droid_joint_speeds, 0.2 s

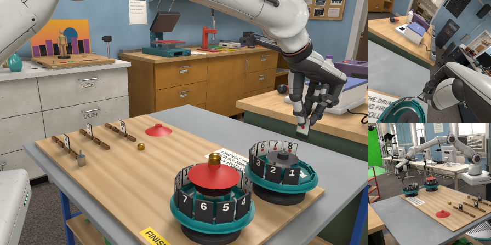R joints -4 43 62 -3 40 -21, 877 100 211, 5 1 -100, 98 18 5, 0, tips 21 55 176, 34 75 179, 9 77 178, -14 61 80, -31 59 72. Torso joints 518. Base. Camera 335 -515 465, 29 89 -34, 95 -31 2

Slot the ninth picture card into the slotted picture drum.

[0.05, 0.24, 0.02, 0.18, -0.30, -0.03, 1.00, 0.000, 0.000, 0.000, 0.000, 0.000, 0.000, 0.000, 0.000, 0.000, 0.000, 0.000, 0.000, 0.000, 0.000, 0.000, 0.001, 0.000, 0.000, 0.00]
